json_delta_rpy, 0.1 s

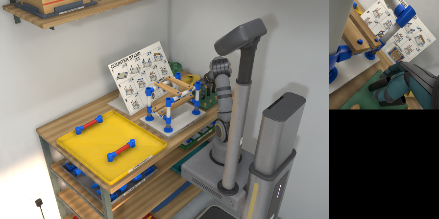R 445 -282 63, 0 0 -100, 99 13 0, 34, tips 13 16 104, 18 63 105, 4 63 105. Base. Camera -541 1062 1097, 56 -60 -57, -73 -68 0

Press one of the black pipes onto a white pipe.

{"arm": {"position": {"x": 1.4, "y": -0.1, "z": 0.0}, "grip": 0.32, "thumb": {"thumb_x": 0.0, "thumb_y": 2.0, "thumb_z": 0.0}, "index": {"index_x": 0.0, "index_y": -3.0, "index_z": 0.0}, "middle": {"middle_x": 0.0, "middle_y": -2.0, "middle_z": 0.0}}}
